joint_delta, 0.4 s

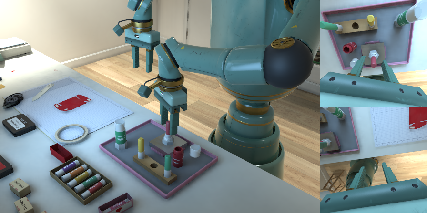R joints 101 29 -102 114 -122 95 -149, 419 -90 912, 1 1 -100, 42 -91 0, 48. L joints 82 37 -95 109 100 -96 104, 434 141 821, 1 0 -100, 0 -100 0, 48. Torso joints 292. Camera 765 790 1297, -37 -79 -50, -91 42 1

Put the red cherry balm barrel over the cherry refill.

L534506500516540482559500
